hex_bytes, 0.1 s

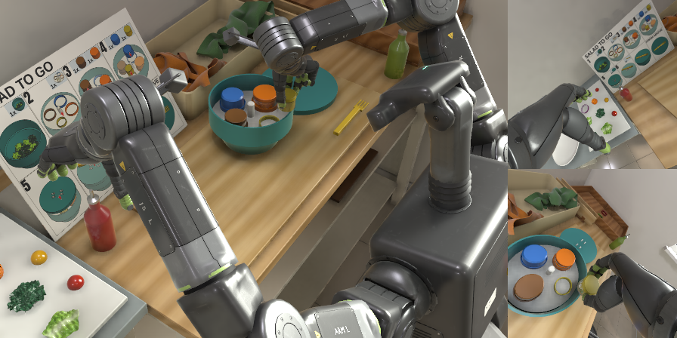R 86 796 996, 0 100 0, 42 0 91, 32, tips 15 22 124, 23 69 126, 6 69 125, -10 42 56, -22 42 51. L -208 629 585, 0 100 0, 80 0 -60, 96, tips 15 12 123, 21 -106 124, 4 -106 125, -13 -107 122, -28 -104 102. Base. Camera 962, 2 71 70, 100 -2 0

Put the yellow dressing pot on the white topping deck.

8707E787B7FB802875D0F800800800800800800800800800800800800800800800800800800800800800000800800800800800800800800800800800800800800800800800800
